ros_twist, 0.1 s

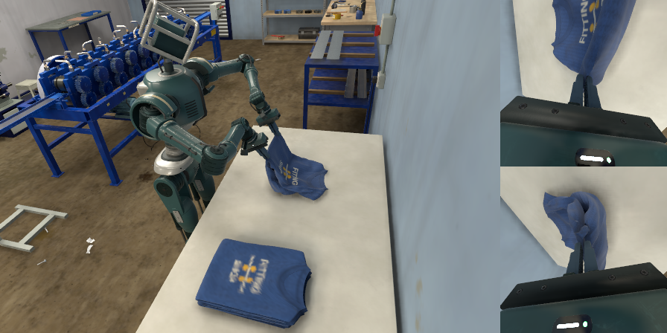R 420 17 995, 44 27 -85, -89 0 -46, 5. L 429 221 995, 47 -9 -88, -88 0 -47, 5. Base. Camera 730 -1173 1817, -26 77 -58, 96 27 -7

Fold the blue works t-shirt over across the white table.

right_twist: {linear: {x: -0.106, y: -0.003, z: -0.106}, angular: {x: 0.00, y: 0.37, z: 0.00}}
right_gripper: {position: 0.000}
left_twist: {linear: {x: -0.104, y: -0.002, z: -0.106}, angular: {x: -0.02, y: 0.31, z: 0.00}}
left_gripper: {position: 0.000}
cmd_vel: {linear: {x: 0.000, y: 0.000}, angular: {z: 0.00}}
